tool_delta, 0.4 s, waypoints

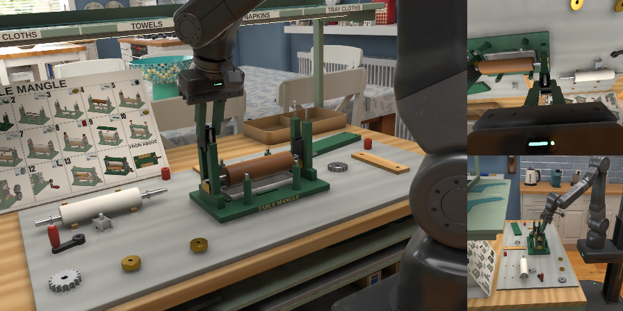R -63 218 810, -16 95 28, -87 0 -49, 22. Base. Camera 1184, -2 32 95, 100 7 0

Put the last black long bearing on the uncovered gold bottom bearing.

R504500510500500500492 B500500500
